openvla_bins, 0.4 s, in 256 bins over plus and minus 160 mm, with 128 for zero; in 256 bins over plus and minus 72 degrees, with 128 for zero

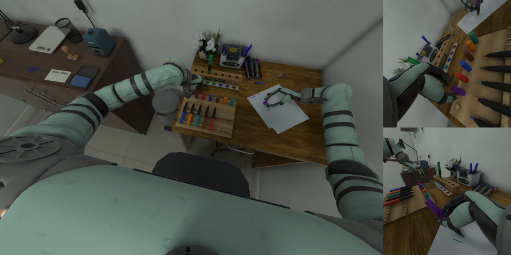R 345 -108 576, -68 52 52, -41 -85 33, 10, tips 13 27 104, 18 50 105, 3 51 105. L 23 -176 613, 3 35 94, -75 62 -21, 25, tips 13 -21 104, 20 -58 105, 5 -58 105. Base. Camera 577, -3 -35 -94

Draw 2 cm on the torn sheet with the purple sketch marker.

120 133 130 128 128 128 0 128 128 128 128 128 128 128 128 128 128 133 141 128 128 128 78 128 128 128 128 128 128 128 128 128 128 128 128
